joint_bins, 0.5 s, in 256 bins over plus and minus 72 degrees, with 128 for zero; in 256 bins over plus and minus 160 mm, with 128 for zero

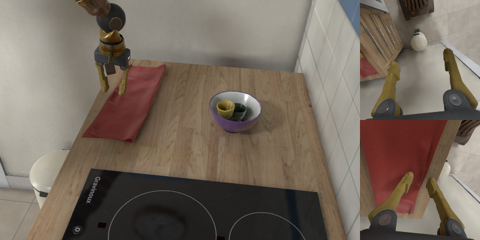R joints 134 5 -34 102 37 -42 -53, 427 -432 34, 0 5 -100, 8 100 5, 32. L joints 151 -10 42 78 -14 -73 46, 428 -40 248, 0 1 -100, 0 100 1, 100. Torso joints 399. Camera -428 -702 640, 77 7 -63, 11 -99 3

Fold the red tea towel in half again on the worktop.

125 128 128 128 131 129 125 82 128 128 128 128 128 128 128 255 128
